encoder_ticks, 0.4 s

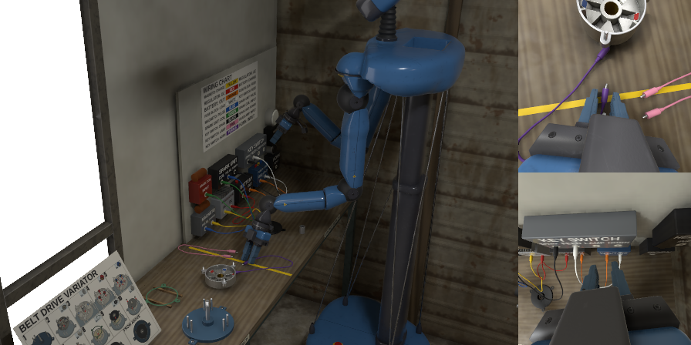R joints -10 7 124 0 -98 0, 542 -138 271, 54 9 -84, 17 -99 0, 26. L joints 32 -8 95 -21 -65 46, 369 478 19, 15 47 -87, 95 -31 0, 26. Torso joints 788. Base. Camera -502 2209 1256, 39 -82 -41, -90 -43 1
1939,2133,3457,2046,928,2046,26,2406,1953,3130,1809,1311,2571,26,788,0,0,2048

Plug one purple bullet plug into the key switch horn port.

1939,2133,3456,2045,928,2046,26,2407,1955,3122,1808,1317,2573,26,788,0,0,2048
